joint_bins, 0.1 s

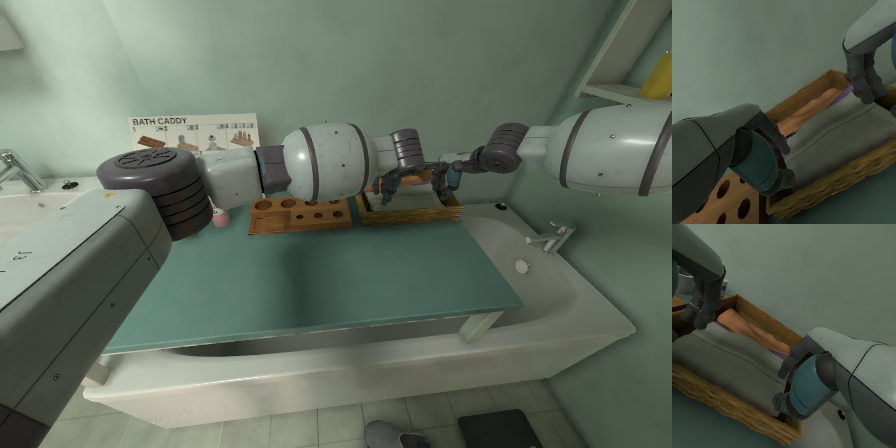R joints -39 118 55 96 61 -36 53, 855 -411 98, 14 0 -99, 99 1 14, 27, tips 22 35 153, 30 81 154, 6 82 155. L joints 116 5 -92 80 41 -78 82, 853 -220 96, 14 0 -99, -99 -1 -14, 27, tips 21 -34 153, 30 -81 154, 6 -82 154. Torso joints 370. Base. Head -6 41. Camera 239 -8 528, 75 -7 -66, -10 -100 0

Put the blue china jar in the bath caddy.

131 127 128 130 132 125 125 57 128 128 128 128 128 128 128 128 128 129 128 130 130 130 125 127 57 128 128 128 128 128 128 128 128 128 128 128 128 128 128 128
